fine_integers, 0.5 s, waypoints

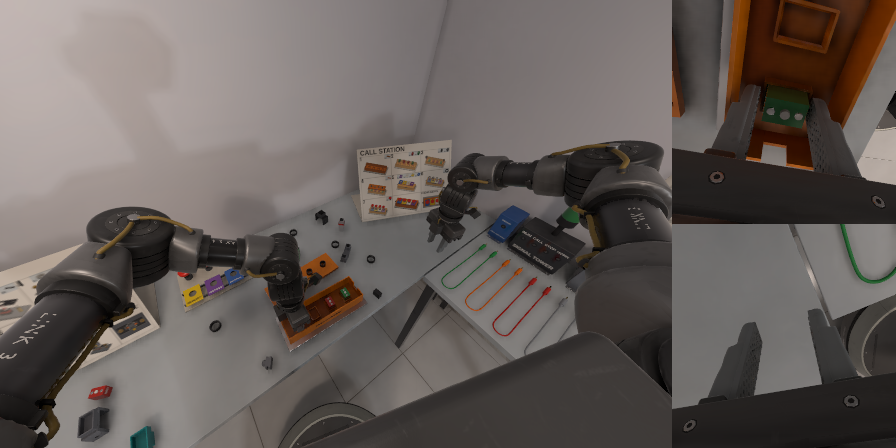R 511 -498 849, 0 -1 -100, -100 -9 0, 38. L 418 7 786, 0 1 -100, -97 -25 0, 38. Base. Camera 128 -24 1455, 67 -20 -71, -29 -96 0
51130,-49811,84912,23125,-21224,78,3796,41833,651,78648,-24805,19185,87,3795,0,0,0

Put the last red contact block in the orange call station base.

51127,-49809,84913,23123,-21223,80,3796,41696,1498,82930,-25050,18868,89,3795,2,0,5
